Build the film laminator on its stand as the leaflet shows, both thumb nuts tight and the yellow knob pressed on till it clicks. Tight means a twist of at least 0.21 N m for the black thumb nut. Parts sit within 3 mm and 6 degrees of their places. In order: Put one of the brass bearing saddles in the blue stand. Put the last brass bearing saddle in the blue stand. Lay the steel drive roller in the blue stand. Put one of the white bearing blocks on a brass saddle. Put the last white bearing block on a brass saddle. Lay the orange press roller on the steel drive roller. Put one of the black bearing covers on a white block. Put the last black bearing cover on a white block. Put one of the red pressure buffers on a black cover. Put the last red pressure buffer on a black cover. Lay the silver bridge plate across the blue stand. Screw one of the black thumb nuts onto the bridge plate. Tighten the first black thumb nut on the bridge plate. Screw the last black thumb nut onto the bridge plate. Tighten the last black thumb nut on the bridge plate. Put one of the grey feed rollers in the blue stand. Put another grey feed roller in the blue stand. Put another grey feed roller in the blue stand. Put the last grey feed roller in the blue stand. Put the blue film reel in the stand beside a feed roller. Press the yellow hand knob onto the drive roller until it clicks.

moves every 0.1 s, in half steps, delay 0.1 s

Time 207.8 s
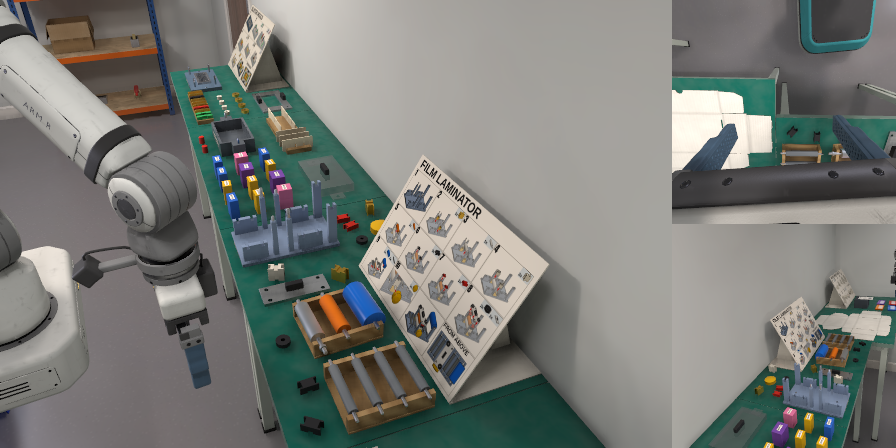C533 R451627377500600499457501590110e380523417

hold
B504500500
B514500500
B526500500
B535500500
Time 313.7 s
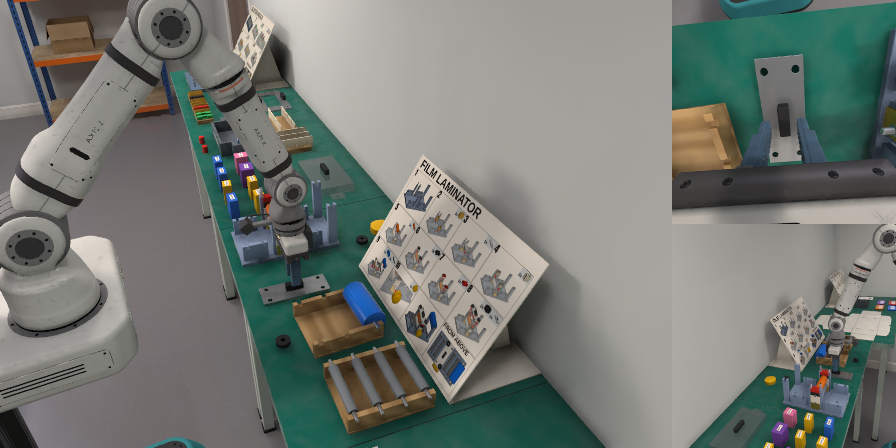C533 R473686487500600499467501594029e435546470

R500524500
R500512500
hold
hold
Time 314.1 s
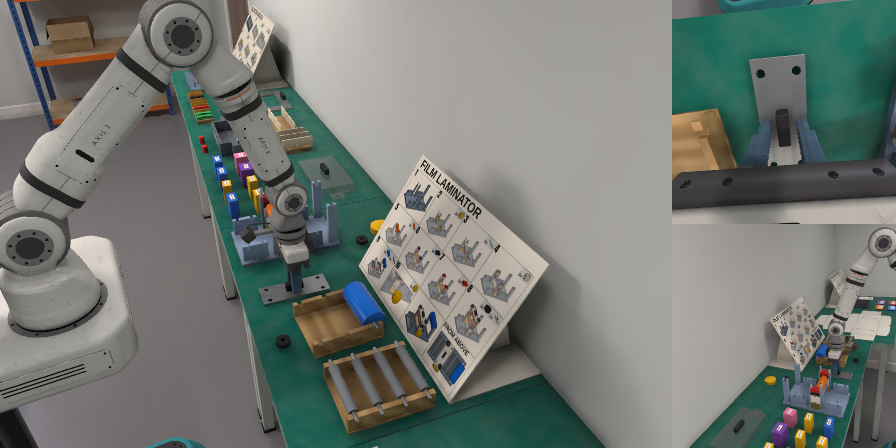C533 R473692487500600499467501594029e438550471

R500500500500500500479
hold
hold
hold
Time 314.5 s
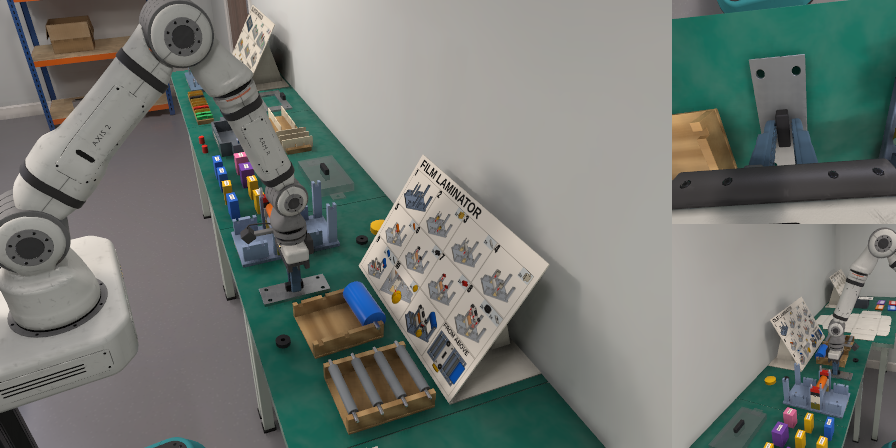C533 R473692487500600499467501594014e438550471

hold
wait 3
R500484500
R503464503500496500500
R510440513500484500500
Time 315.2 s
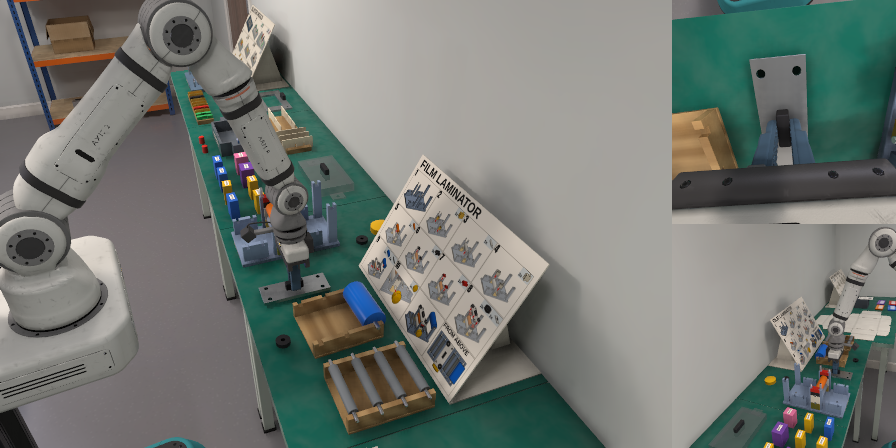C533 R473690487500600499466501594013e438549471

R519422526500468500500
R525414543500454500500
R525414555500444500500
R517420558500438500500
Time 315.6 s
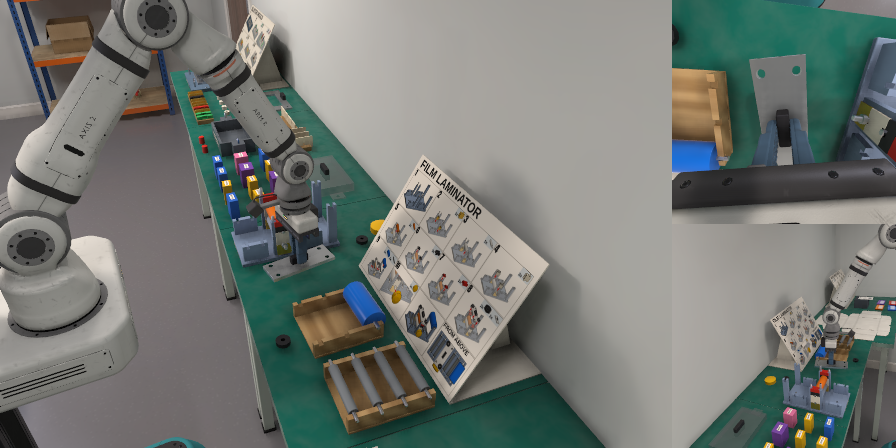C533 R477677492500600499448501586013e430542469

R507424556500436500500
R493430554500438500500
R483434556500438500500
R473442560500438500500
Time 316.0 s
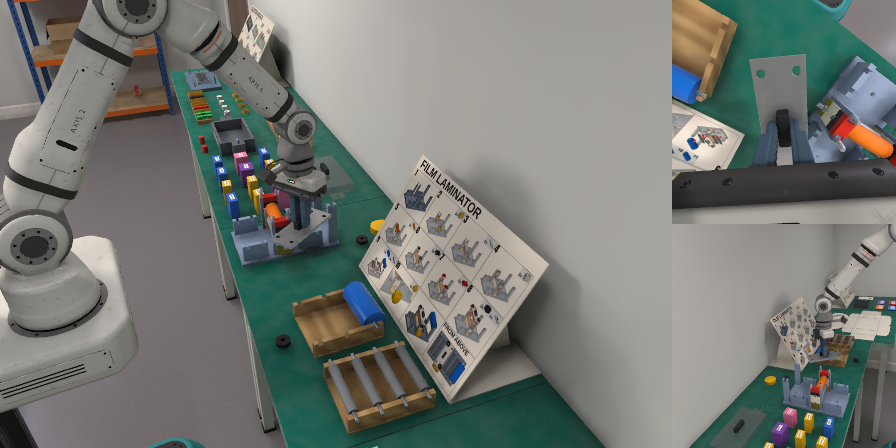C533 R479660505501600499414501551013e423538470

R465450563500438500500
R456462569500438500500
R452474573501438501500
R449494579501440501500
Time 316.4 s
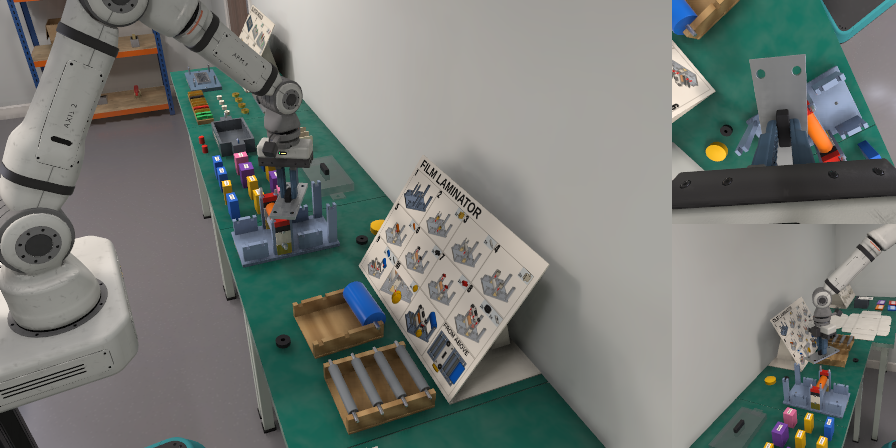C533 R471651519501600499400502509013e415534473

R452512579500444500500
R462530566500456500500
R473538549500470500500
R486534526501482501500
